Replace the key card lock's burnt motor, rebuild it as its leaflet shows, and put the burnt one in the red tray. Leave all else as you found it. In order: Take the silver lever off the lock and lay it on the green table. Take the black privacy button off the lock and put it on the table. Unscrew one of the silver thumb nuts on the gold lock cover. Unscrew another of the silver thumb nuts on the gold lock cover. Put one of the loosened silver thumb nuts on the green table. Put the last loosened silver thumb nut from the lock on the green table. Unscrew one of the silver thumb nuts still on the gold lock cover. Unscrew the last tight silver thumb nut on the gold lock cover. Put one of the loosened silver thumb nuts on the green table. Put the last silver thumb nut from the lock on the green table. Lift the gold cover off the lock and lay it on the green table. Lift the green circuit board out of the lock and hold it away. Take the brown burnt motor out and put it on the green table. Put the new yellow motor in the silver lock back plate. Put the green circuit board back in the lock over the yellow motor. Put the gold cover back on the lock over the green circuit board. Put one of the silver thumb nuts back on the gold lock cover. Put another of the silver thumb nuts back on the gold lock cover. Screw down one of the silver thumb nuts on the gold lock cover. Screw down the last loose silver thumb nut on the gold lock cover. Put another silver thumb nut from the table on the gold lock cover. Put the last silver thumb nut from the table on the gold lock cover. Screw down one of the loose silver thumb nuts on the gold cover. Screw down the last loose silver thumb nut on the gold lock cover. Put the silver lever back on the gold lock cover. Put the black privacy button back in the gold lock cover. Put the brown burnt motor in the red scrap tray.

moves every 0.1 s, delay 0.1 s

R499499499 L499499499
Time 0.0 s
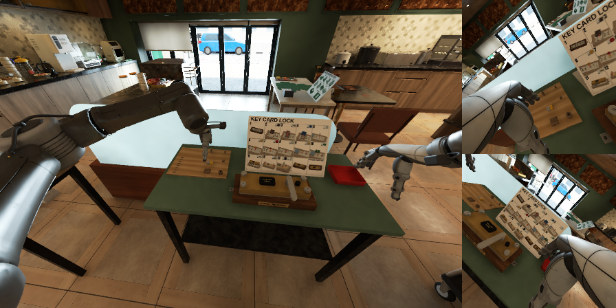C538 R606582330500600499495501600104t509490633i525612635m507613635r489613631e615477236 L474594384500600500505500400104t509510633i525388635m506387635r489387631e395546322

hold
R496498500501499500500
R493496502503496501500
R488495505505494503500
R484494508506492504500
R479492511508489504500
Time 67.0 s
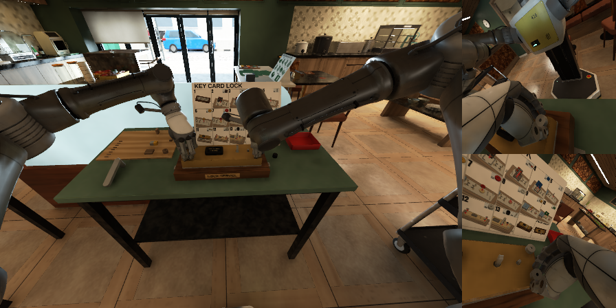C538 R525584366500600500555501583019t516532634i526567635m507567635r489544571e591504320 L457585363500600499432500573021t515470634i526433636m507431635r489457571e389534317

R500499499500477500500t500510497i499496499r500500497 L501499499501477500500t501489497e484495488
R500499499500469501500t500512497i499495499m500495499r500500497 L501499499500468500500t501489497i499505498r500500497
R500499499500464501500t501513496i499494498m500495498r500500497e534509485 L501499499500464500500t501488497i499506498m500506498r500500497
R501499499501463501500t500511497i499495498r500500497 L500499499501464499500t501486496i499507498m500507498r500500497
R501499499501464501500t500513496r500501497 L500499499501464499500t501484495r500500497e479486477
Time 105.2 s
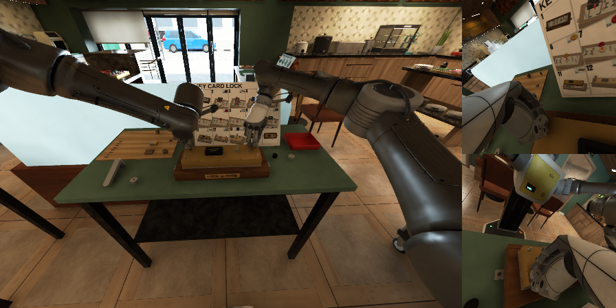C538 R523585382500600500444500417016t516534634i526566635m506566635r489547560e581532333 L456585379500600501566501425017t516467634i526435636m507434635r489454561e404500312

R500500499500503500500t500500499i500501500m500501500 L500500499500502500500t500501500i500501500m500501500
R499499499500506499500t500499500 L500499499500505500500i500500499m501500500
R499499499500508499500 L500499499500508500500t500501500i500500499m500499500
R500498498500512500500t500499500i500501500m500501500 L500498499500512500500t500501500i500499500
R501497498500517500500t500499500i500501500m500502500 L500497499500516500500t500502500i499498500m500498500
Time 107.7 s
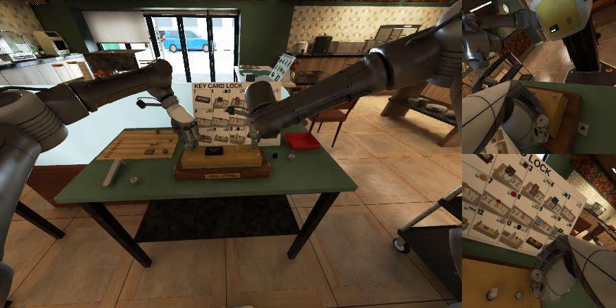C538 R524584383498600500542501591033t515526634i525575635m506575635r489544571e587498319 L456584379502600501422501563033t515474635i526425636m507425636r489456571e397533321

R500501498500510499500 L500501499500511502500
R500500498
L500499498
hold
hold
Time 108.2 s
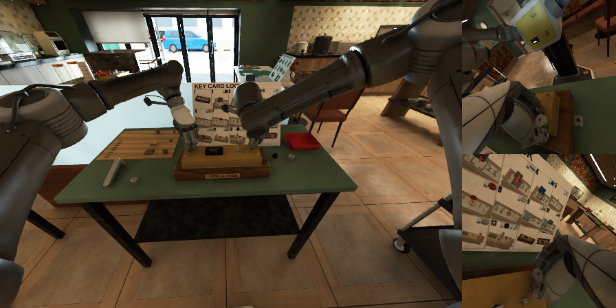C538 R524585382499600500559500581033t515526634i525575635m506575635r489544571e581498321 L456585380501600500436500577033t515474635i526425636m507425636r489456571e404532324

hold
R501499499
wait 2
Lt500498500i500502500m500501500
Rt500503500i500496500m500497500 L501499498t501495500i500505500m500505500
Rt501504500m500496500 L501499498500499500500t501494500i500506500m500505500
R501499499500499500500i500495500m500496500 Lt501495500i500506500m500506500
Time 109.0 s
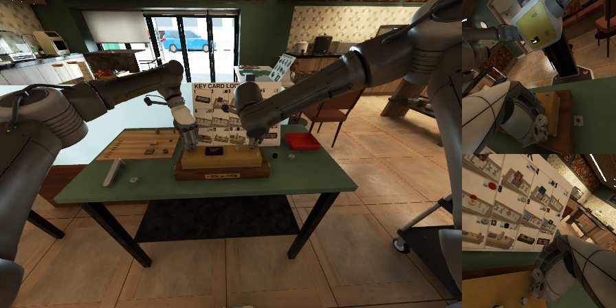C538 R524585382499600500559500581030t515527634i525573635m506573635r489544571e581498321 L456585379500600500436500577026t515470635i526428636m507428636r489456571e404532324

Rt500503500i500495500m500496500 L500499499500499500500t500500499i500506500m500506500
R500499499500498500500i500495500m500496500 L500499499500498500500i500506500m500506500
R500499499500497500500t500503500i500495500m500496500 L500499499500497500500t500498499i500502499m500501499
R500500499500495500500i500495500m500496500 L500499499500495500500t501491499i499504498m500503498r500500499
R500500499500491500500t500499500i500499500m500496500 L500499499500490500500t501485497i498507497m499506497r500500497
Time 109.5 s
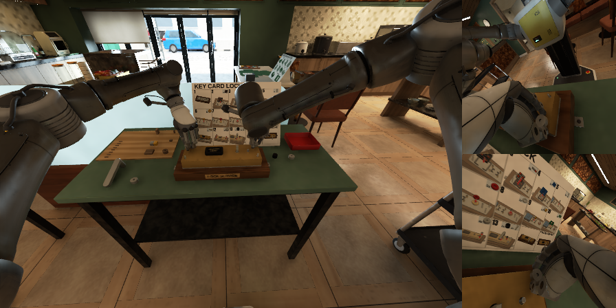C538 R524585383499600500556500583020t515531634i526566636m506567635r489544571e582498321 L456585379500600500433500574020t515469634i526434636m507432636r489456571e403532324

R500499499500485500500t500503499i500498499m500499499 L500499498500485500500t502482495i498509497m499509496
R500499498500476500500t501510497i499495498m500497498r500500497 L500499498500476500500t501483495r500500497e480496489
R500499498500468500500t501513497m500496498e528507492 L500499499500468500500t501489497i499507498m500506498r500500497
R501499499500464501500t501513497i499494498m500494498r500500497 L500498499500464499500t501487497i499507498m500507498r500500497
R501499499500463501500t501513497i499493498r500500497 L500498499501464499500t501485496i499508498m500508497r500500497
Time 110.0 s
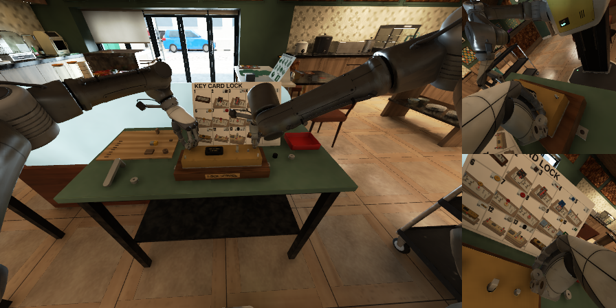C538 R524585383500600499517500599017t516533633i526565635m506567635r489544569e591500318 L456585379499600499408500540017t516467634i526434635m507433635r489456566e394529319

R501499499500463501500t501515496m500492497r500500497e527509490 L500499499501464499500t501483495m499509496r500499497e474485478
R501499499500463501500t501515496r500500497 L500499499501463499500t501483495i498508497r500499497
R501499499500464501500t501515496r500501497 L500499499501463499500t501483494r500499497
R501500500500464501500t501514496r500501497e506498494 L499499499501463500500t501483495r500499498e490474481
R501499500500464500500t501514496r500501497 L499499500501464500500t500483495r500499499
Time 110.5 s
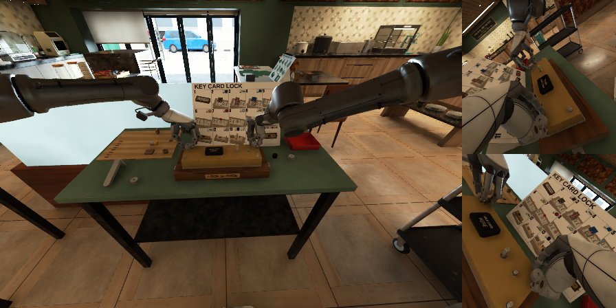C538 R524585383501600499451501587016t516533634i526565635m507567635r489544564e604503313 L456586379500600500404500473017t516467634i526435635m506433635r489455561e381521307

R501499501500465500500t501514496e500505503 L499499500501465500500t500484495r500498499
R501499501500466501500t501514495i498492497r500501498e509525509 L499499500501465500500t500484495m500509497
R502499501500466501500t501514496 L499499500501466500500t500484495e509475493
R501499501500465500500t501515496r500501499 L499499499501466500500t500484495e501496498
R500499500499464500500t501514496 L499499499501464500500t500484495
